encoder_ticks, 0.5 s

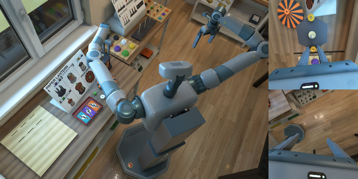R joints 13 112 12 120 -58 100 -148, 360 -484 475, 0 0 -100, 0 -100 0, 128. L joints 87 9 -96 47 -88 83 166, 785 96 164, 0 0 -100, 78 62 0, 34. Torso joints 735. Base. Camera -291 456 1490, 42 -28 -87, -41 -91 9
2196,3321,2187,3410,1386,3188,369,128,3036,2153,959,2582,1047,2996,3940,34,735,0,0,2048

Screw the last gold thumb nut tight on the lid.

2196,3321,2187,3410,1386,3188,369,128,3035,2151,960,2578,1045,2998,3745,0,735,0,0,2048
